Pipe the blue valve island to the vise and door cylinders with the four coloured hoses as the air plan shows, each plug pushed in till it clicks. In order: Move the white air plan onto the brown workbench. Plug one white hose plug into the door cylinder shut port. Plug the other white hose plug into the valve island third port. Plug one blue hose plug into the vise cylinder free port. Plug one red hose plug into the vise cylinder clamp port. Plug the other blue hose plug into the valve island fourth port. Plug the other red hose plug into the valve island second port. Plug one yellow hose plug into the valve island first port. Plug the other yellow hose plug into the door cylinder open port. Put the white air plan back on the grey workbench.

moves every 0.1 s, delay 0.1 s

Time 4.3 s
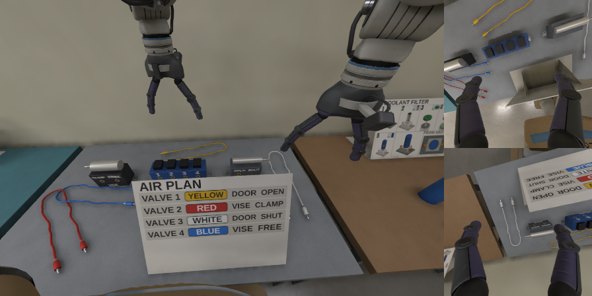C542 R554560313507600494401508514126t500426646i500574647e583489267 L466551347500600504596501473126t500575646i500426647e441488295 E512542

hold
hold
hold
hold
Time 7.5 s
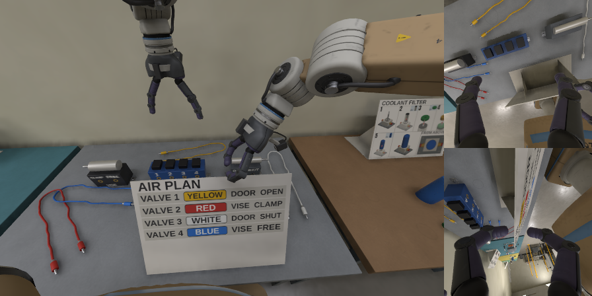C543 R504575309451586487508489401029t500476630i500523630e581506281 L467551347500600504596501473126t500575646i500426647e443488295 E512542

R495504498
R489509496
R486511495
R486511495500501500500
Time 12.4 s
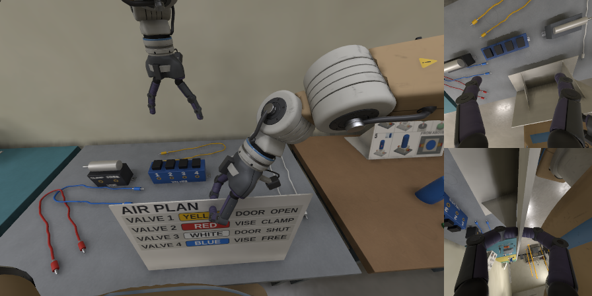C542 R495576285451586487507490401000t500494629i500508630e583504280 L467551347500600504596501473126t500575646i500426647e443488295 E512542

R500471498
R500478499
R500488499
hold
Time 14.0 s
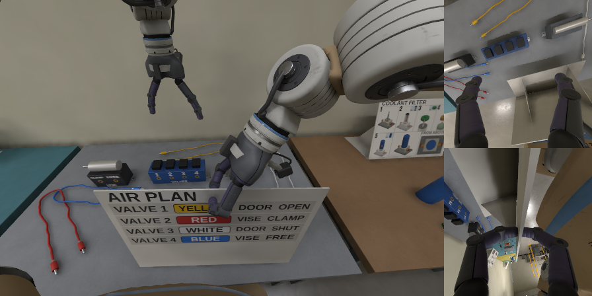C543 R499563286453588493496490401000t500494629i500508630e586497273 L467551347500600504596501473126t500575646i500426647e443488295 E512542

R541472506499520494500e528484475
R547478508500521494500e531488473
R550483509500521494500e531491473
R552486510500521495500e531494472
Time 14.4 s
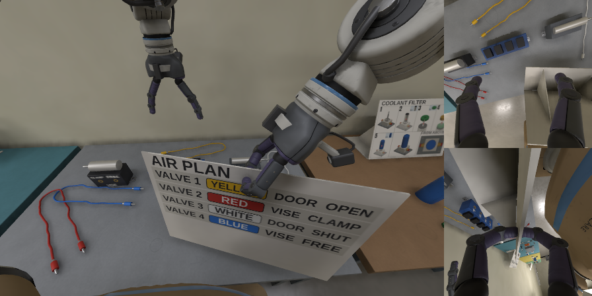C542 R516555290459591504469491405000t500494629i500508630e600491262 L467551347500600504596501473126t500575646i500426647e443488295 E512542

R552488510500521496500e529497473
R553490511501522496500e527500473
R553491512501523497500e524501474
R551493513501524498500e521503476
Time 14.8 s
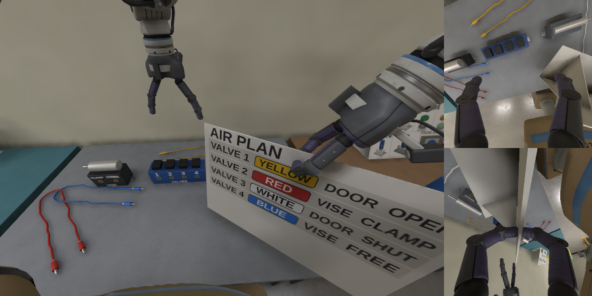C542 R538551296466592517440493420000t500494629i500508630e612491250 L467551347500600504596501473126t500575646i500426647e443488295 E512542

R551494515502525498500e518504478
R552495516502525499500e517506480
R550496517503524500500e516508483
R551499518503524501500e515510486
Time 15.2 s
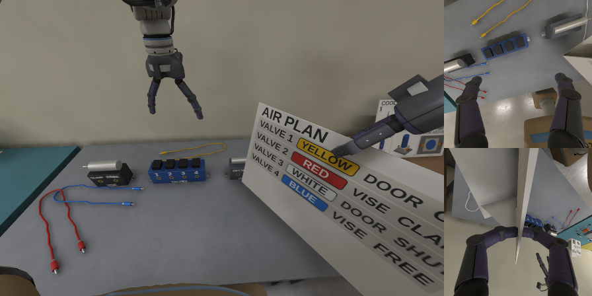C542 R559550304474592531416494446000t500494629i500508630e621494240 L467551347500600504596501473126t500575646i500426647e443488295 E512542

R551501518503524501500e515512488
R552503518504522502500e515514490
R550505518504519502500e513514492
R549506518503517502500e511514494
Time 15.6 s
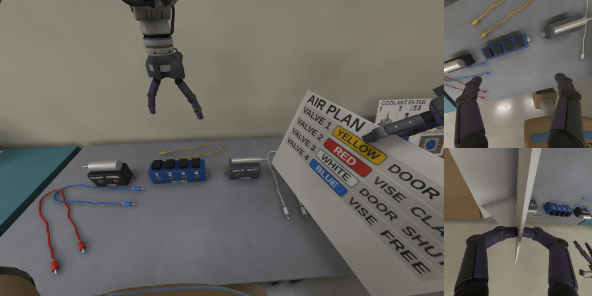C542 R581551313481589542404492474000t500494629i500508630e628501235 L467551347500600504596501473126t500575646i500426647e443488296 E512542

R548507518503515502500e510515496
R549509518503512501500e509515499
R550510518502509501500e508513501
R550512518502505500500e506513507
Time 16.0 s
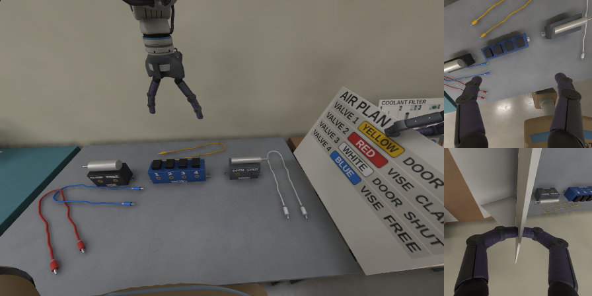C542 R605556322486587548401488492000t500494629i500508630e632507233 L466551347500600504596501473126t500575646i500426647e443488295 E512542

R549514517501502499500e504513512
R547517516
R545519516
R534520513
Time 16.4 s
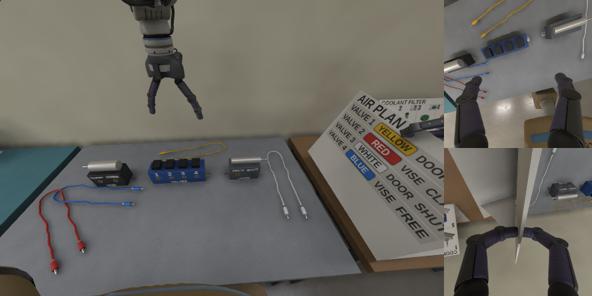C542 R622563329486587548401488492000t500494629i500508630e633512238 L466551347500600504596501473126t500575646i500426647e442488295 E512542

R520520509
R509525504
R502530500
R499526498
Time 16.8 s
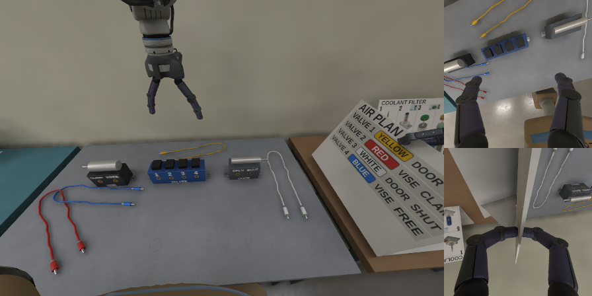C542 R628576331487587548401489492000t500494629i500508630e635517240 L466551347500600504596501473126t500575646i500426647e442488295 E512542

R502518499
R515512500
R529510500
R535510501e497509516
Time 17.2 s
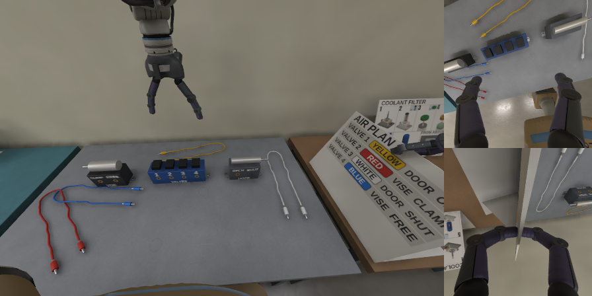C542 R635582332487586548401489492000t500494629i500508630e635521241 L466551347500600504596501473126t500575646i500426647e442488295 E512542

R533512501e496512519
R527513501e495510518
R521513501
R512508500
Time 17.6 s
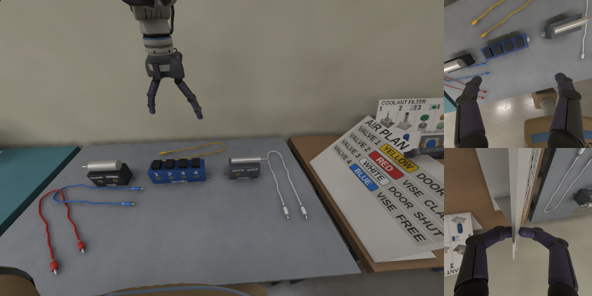C542 R649587333486586549401488492000t500492630i500508630e634524248 L466551348500600505596501473126t500575646i500426647e442488295 E512542

hold
hold
hold
E492503
E468510
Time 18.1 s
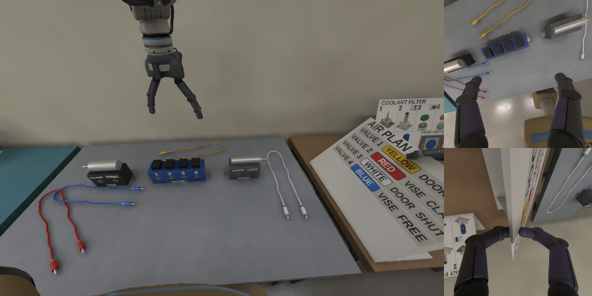C543 R649587334486586549401489492000t500492630i500508630e633525249 L466551347500600504596501474126t500575646i500426647e442488295 E511543

E435520
E405529
E388534
E390534
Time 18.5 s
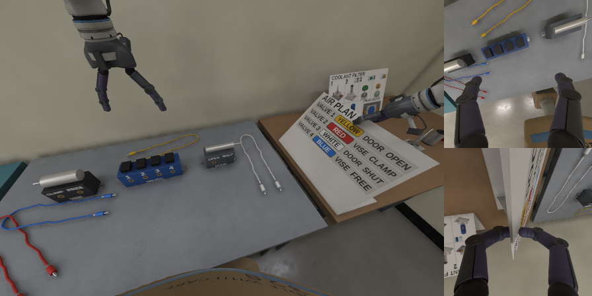C550 R597585384468586540412489454000t500492630i500508630e616523301 L423549326498600504599501513126t500575646i500426647e422486269 E488550

E411527
E446517
hold
Rt500517486i500476482
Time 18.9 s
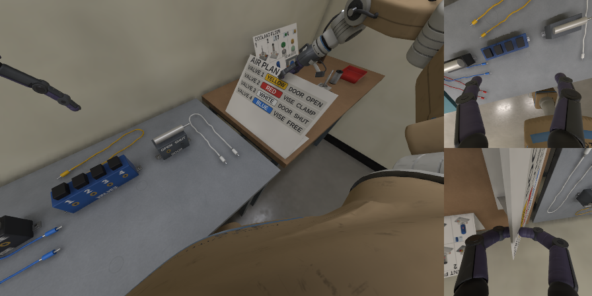C554 R559584404460586531425489435000t500492630i500508630e597521327 L404547306497600504593501536126t500575646i500426647e416485250 E475554

hold
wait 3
R498501497t500513491i500482489
Rt500504497i500494497
Rt500499500i500501500
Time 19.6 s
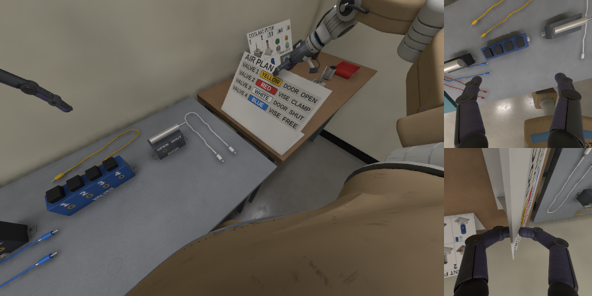C554 R557584405460586531426489434001t500491631i500508630e596521328 L403547305497600504593501537126t500575646i500426647e416484249 E474554

Rt500497500i500503500
Rt500495500i500505501
Rt500485500i500515501
R499498498t500487500i500512501
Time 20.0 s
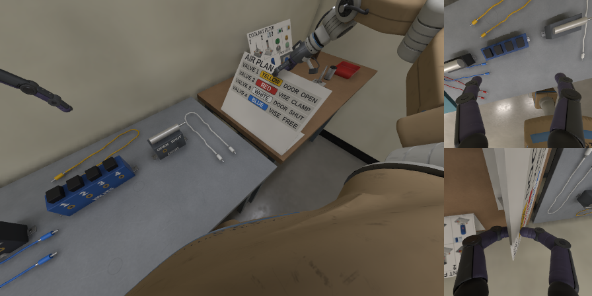C554 R557585404460586531426489434013t500484631i500514630e596521328 L403547305497600504593501537126t500575646i500426647e416484249 E474554

Rt500492499i500509500
Rt500498500
hold
hold
Rt500501499
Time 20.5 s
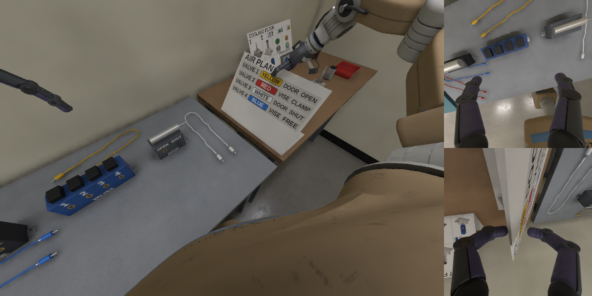C554 R557585404460586531426490434029t500477630i500523630e596521328 L403547305497600504593501537126t500575646i500426647e416484249 E474554

Rt500501499
hold
hold
R500497497
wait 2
R501496497
R504490495
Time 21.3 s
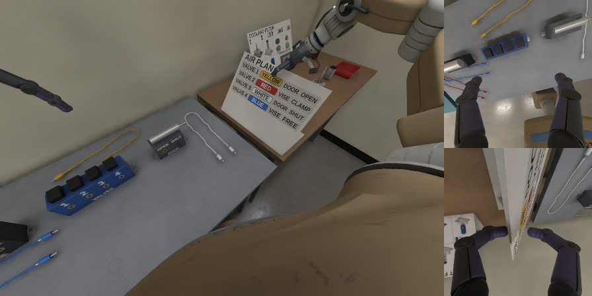C554 R557584404460586531426490434029t500477630i500523630e596521328 L403547305497600504593501537126t500575646i500426647e416484249 E474554

R509483492
R514474489
R516468487
R509464486
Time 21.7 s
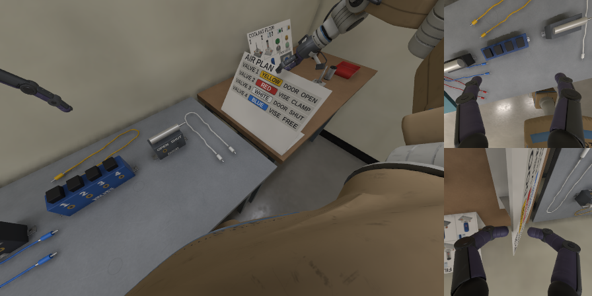C554 R563575401460586531426490434029t500477630i500523630e599517324 L403547305497600504593501537126t500575646i500426647e416484249 E474554

R501466482500499499500
R495476467502494497500
R494489452505487493500
R493505448509478488500
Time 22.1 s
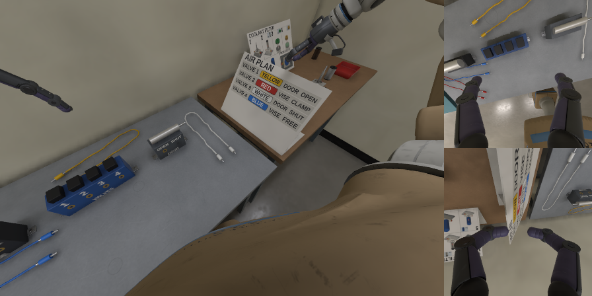C554 R562565388462587531432496427029t500477630i500523630e609514317 L403548305498600503593501537126t500575646i500426647e416484249 E474554

R491516453511470485500
R489523460511466484500
R488526464511464483500
R488526467510464484500
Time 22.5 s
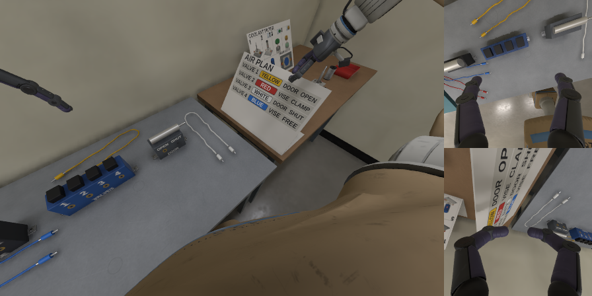C554 R559575371468590530474523406029t500477630i500523630e616519312 L403548305498600503593501537126t500575646i500426647e416485249 E474554

R489526469509464485500
R489528470508463486500
R488528472507463486500
R487528475507463487500
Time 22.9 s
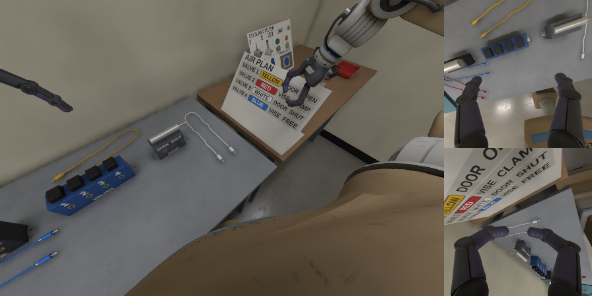C554 R556587360472592527524534409029t500477630i500523630e615521313 L403547305497600504593501537126t500575646i500426647e416485249 E474554

R488528477506463488500
R488529479505462488500
R488529482504462489500
R488530484503461489500
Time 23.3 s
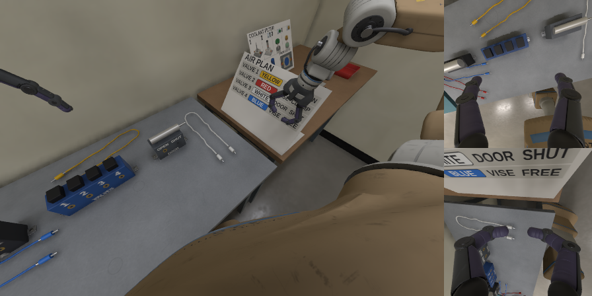C554 R552600352477595521574531441029t500477630i500523630e609520319 L403547305497600504593501537126t500575646i500426647e416484249 E474554

R489530486502462490500e476506520
R490531488501462491500e475509520
R492533490500462491500e472511520
R494535492499461492500e474516518
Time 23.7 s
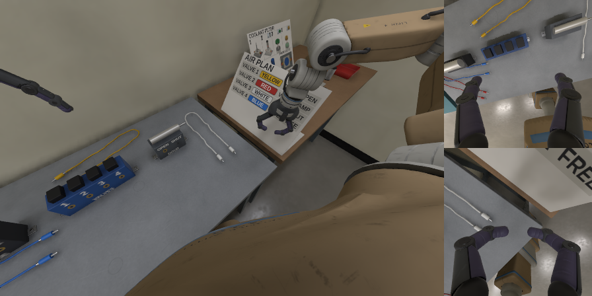C554 R548616347484598509599516499029t500477630i500523630e598524327 L403548305497600504593501537126t500575646i500426647e416485249 E474554

R496535493499463493500e477518515
R500530494499470495500e484520510
R502523495499479496500e490518507 Le502502503
R502512496499489498500
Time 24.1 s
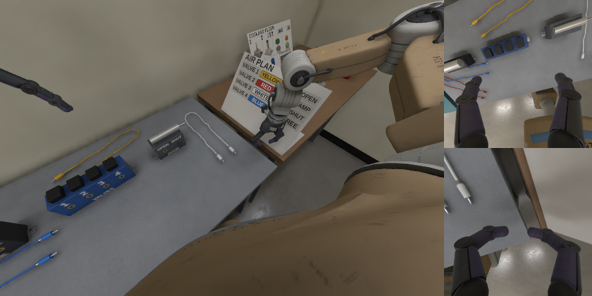C554 R548629346490600500590509542029t500477630i500523630e591531332 L403547305497600504593501537126t500575646i500426647e416484249 E474554

hold
hold
hold
hold
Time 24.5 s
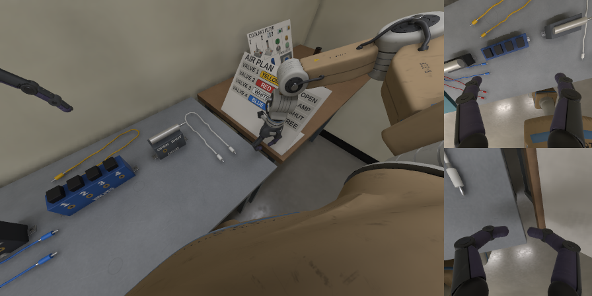C554 R548630346491600500589508545029t500477630i500523630e591532332 L403547305497600504593501537126t500575646i500426647e416484249 E474554

hold
R499497499
R498497498
hold
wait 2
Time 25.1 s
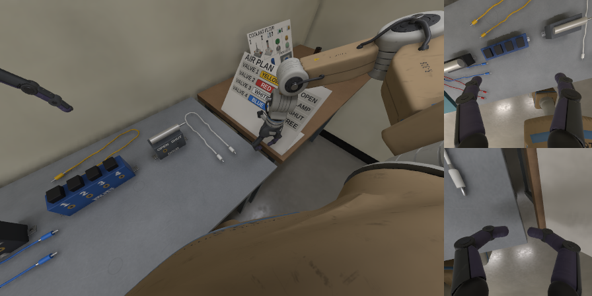C554 R548630346491600500589508545029t500477630i500523630e590532332 L403547305497600504593501537126t500575646i500426647e416484249 E474554

B500503505
B500510520
B500519537
B500527552
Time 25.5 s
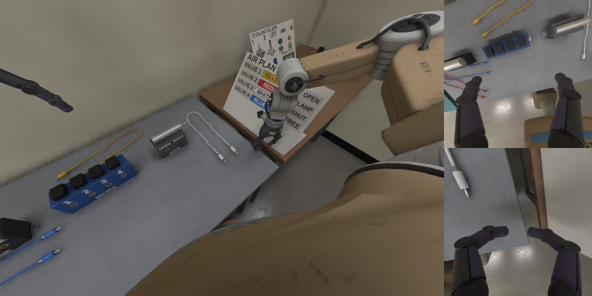C554 R547630345490600500589509545029t500477630i500523630e588532332 L402547304497600503593502537126t500575646i500426647e414484248 E474554

B500532560
B500532560
B499529555
B500522542
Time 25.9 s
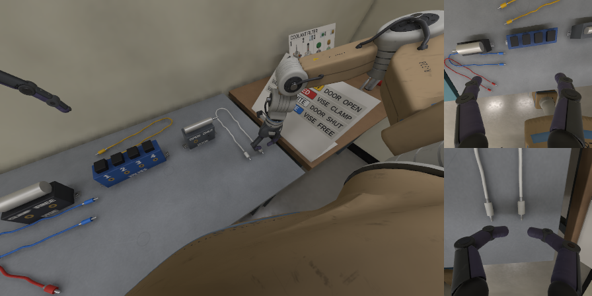C554 R548630345491600500589508545029t500477630i500523630e592532332 L403548305498600504593501537126t500575646i500426647e417484249 E474554

B500512523
hold
hold
hold
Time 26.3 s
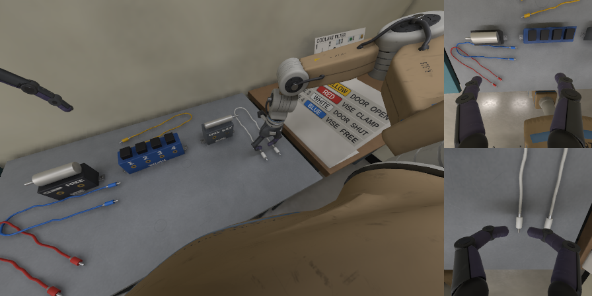C554 R548630346491600500589508545029t500477630i500523630e591532332 L403547305497600504593501537126t500575646i500426647e416484249 E474554

hold
hold
hold
hold
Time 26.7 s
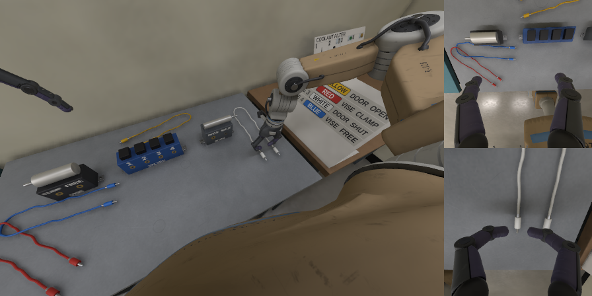C554 R548630345491600500589508545029t500477630i500523630e591532332 L403548305497600504593501537126t500575646i500426647e416484249 E474554

R500499499
R500504498
R500510496
R501515495
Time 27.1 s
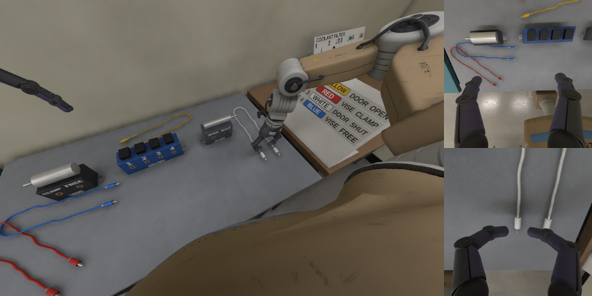C554 R548632345491600500589508545029t500477630i500523630e590533333 L403547305497600504593501537126t500575646i500426647e416484249 E474554

R502518495
R502520496
R501519497
R500514498
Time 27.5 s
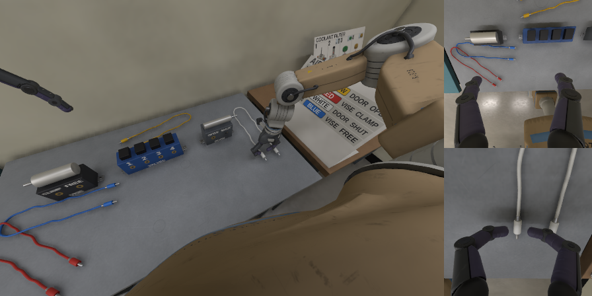C554 R549640344491600500589508545029t500477630i500523630e589538333 L403547305497600504593501537126t500575646i500426647e416484249 E474554

R499509498
hold
R500500499
hold
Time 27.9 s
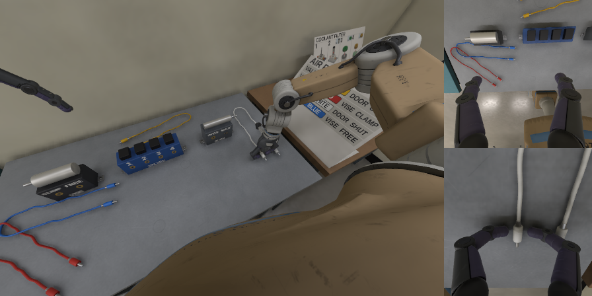C554 R548644344491600500589508545029t500477630i500523630e588540334 L403547305497600504593501537126t500575646i500426647e416484249 E474554

hold
hold
hold
R499498498
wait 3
Rt500504500i500495500
hold
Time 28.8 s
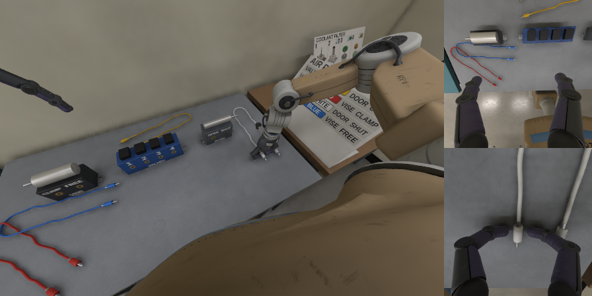C554 R548644344491600500589508545025t500479630i500521630e588540334 L403547305497600504593501537126t500575646i500426647e416484249 E474554

Rt500504500
Rt500503500i500495500
Ri500495500
Rt500502500
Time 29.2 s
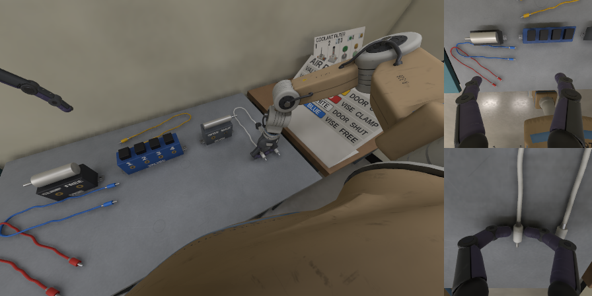C554 R548644344491600500589508545016t500482630i500515630e588540334 L403547305497600504593501537126t500575646i500426647e416484249 E474554

Rt500503500i500495500
Rt500504500i500495500
Rt500504500i500498500
Rt500505497i500491495
Rt500511492i500481487
